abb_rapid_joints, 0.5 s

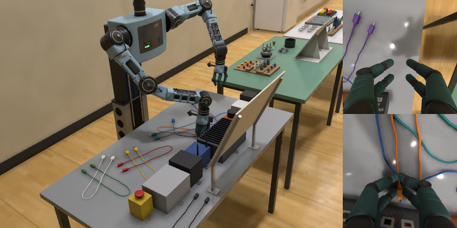R joints 34 -4 -56 50 29 -79 -59, 439 -8 16, -7 -2 -100, -21 98 0, 0, tips 19 -8 131, 19 2 131, -19 11 130, -19 -12 130. L joints -30 100 -18 116 74 -43 -56, 297 419 122, 0 0 -100, 0 100 0, 24, tips 19 20 131, 19 -20 131, -19 -21 131, -19 21 131. Torso joints 863. Base. Camera 1320 -1342 1051, -55 67 -49, 79 61 -6
T_ROB_R: MoveAbsJ [34.4,-3.5,-55.8,50.3,28.9,-79.0,-58.6], vmax, fine, tool0;
T_ROB_R: g_MoveTo 0.0;
T_ROB_R: Set_thumb [18.8,-8.5,130.6];
T_ROB_R: Set_index [18.6,2.3,130.7];
T_ROB_R: Set_middle [-18.6,11.4,130.0];
T_ROB_R: Set_ring [-18.6,-12.0,130.2];
T_ROB_L: MoveAbsJ [-30.2,99.5,-17.8,115.5,74.1,-43.1,-56.2], vmax, fine, tool0;
T_ROB_L: g_MoveTo 24.3;
T_ROB_L: Set_thumb [18.6,20.4,131.3];
T_ROB_L: Set_index [18.6,-20.1,130.7];
T_ROB_L: Set_middle [-18.6,-20.5,131.0];
T_ROB_L: Set_ring [-18.6,20.9,131.2];
Set_torso [863.3];
Set_base [0.0,0.0,0.0];

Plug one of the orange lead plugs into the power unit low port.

T_ROB_R: MoveAbsJ [30.9,6.6,-54.4,76.7,28.6,-91.4,-52.3], vmax, fine, tool0;
T_ROB_R: Set_thumb [18.9,20.4,110.9];
T_ROB_R: Set_index [18.6,-35.7,94.7];
T_ROB_R: Set_middle [-18.6,-28.4,98.3];
T_ROB_R: Set_ring [-18.6,28.8,98.4];
T_ROB_L: MoveAbsJ [-30.1,99.7,-17.9,115.7,74.0,-43.0,-55.9], vmax, fine, tool0;
T_ROB_L: g_MoveTo 24.4;
T_ROB_L: Set_thumb [18.6,21.0,131.3];
T_ROB_L: Set_index [18.6,-20.2,130.8];
T_ROB_L: Set_middle [-18.6,-21.3,131.4];
T_ROB_L: Set_ring [-18.6,21.1,131.0];
Set_base [-0.1,0.0,0.0];
